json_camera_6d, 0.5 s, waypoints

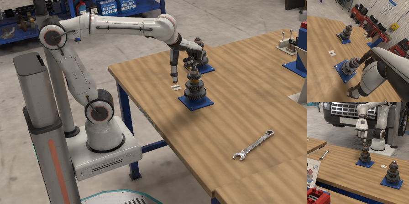R 136 -128 1810, 10 86 50, 66 -44 62, 75, tips 21 0 177, 20 130 178, 9 62 105, -14 57 93, -30 55 85. Base. Camera 998, -10 -86 -50
{"arm": {"position": [0.136, -0.128, 1.810], "rotation": [-0.748, -0.270, 0.606, 0.656, -0.436, 0.616], "gripper": 0.075, "thumb": [0.021, 0.000, 0.177], "index": [0.020, 0.130, 0.178], "middle": [0.009, 0.062, 0.105], "ring": [-0.014, 0.057, 0.093], "little": [-0.030, 0.055, 0.085]}, "base": [0.000, 0.000, 0.000]}

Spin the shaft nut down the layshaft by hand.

{"arm": {"position": [0.122, -0.139, 1.832], "rotation": [-0.751, -0.272, 0.602, 0.655, -0.431, 0.621], "gripper": 0.076, "thumb": [0.021, 0.000, 0.177], "index": [0.022, 0.133, 0.178], "middle": [0.009, 0.062, 0.105], "ring": [-0.014, 0.056, 0.093], "little": [-0.030, 0.055, 0.084]}, "base": [0.000, 0.000, 0.000]}
